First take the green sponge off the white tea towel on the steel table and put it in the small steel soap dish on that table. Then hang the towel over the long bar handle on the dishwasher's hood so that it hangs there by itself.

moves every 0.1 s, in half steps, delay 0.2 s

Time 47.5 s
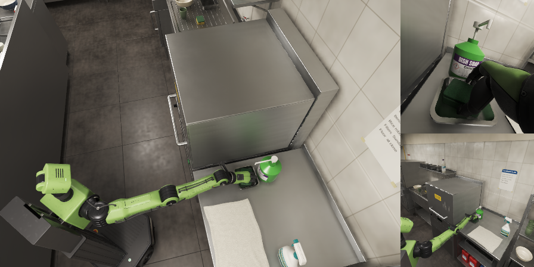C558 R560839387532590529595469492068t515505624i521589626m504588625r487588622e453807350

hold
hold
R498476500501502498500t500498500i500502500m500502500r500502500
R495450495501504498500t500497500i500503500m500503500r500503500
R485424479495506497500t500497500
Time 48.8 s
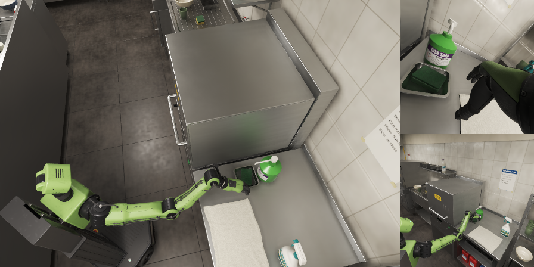C558 R544821362521598502597480484082t515498624i521595626m504596625r487596621e454818336

R452576423471518526500
R467574450478514518500
R483560473485508508500
R493534489
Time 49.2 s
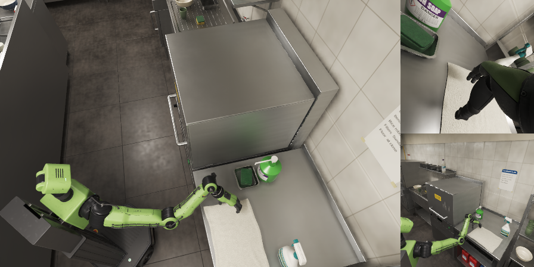C558 R532833343501598479596494474082t515498624i521595626m504596625r487596621e453824325

R497512497
hold
hold
hold
R500504502
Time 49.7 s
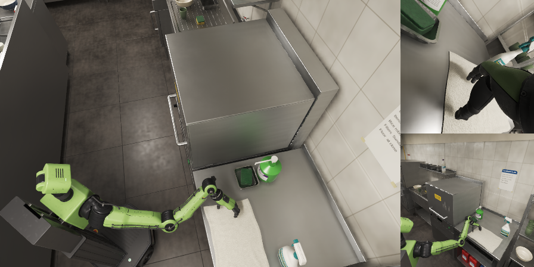C558 R529841339497596473596495471082t515498624i521595626m504596625r487596621e452827322

R500506502
R500508502
R500506502
R500506502
R500506502
